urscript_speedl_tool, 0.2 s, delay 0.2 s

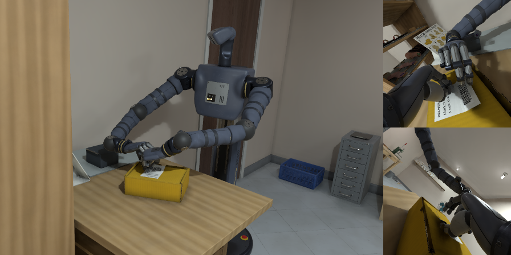R -130 547 1367, 67 62 -40, 63 -77 -14, 30, tips 13 22 124, 24 67 125, 7 67 125, -10 40 66, -22 39 59. L -144 562 1315, -19 95 24, 97 22 -12, 0, tips 16 -45 123, 25 -49 125, 6 -47 123, -10 -43 56, -22 -42 51. Base. Camera 661, 2 27 96, 100 -7 0

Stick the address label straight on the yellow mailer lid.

speedl(in_tool([-0.014, 0.000, 0.011, 0.00, 0.00, 0.00]), a=5) # right
rq_move(186) # right
set_thumb([0.000, 0.000, 0.000]) # right
set_index([0.000, 0.000, 0.000]) # right
set_middle([0.000, 0.000, 0.000]) # right
set_ring([0.000, 0.000, 0.000]) # right
set_little([0.000, 0.000, 0.000]) # right
speedl(in_tool([0.003, -0.012, -0.023, 0.01, -0.02, 0.00]), a=5) # left
rq_move(255) # left
set_thumb([0.000, 0.000, 0.000]) # left
set_index([0.000, 0.000, 0.000]) # left
set_middle([0.000, 0.000, 0.000]) # left
set_ring([0.000, 0.000, 0.000]) # left
set_little([0.000, 0.000, 0.000]) # left
set_base([0.000, 0.000, 0.00])
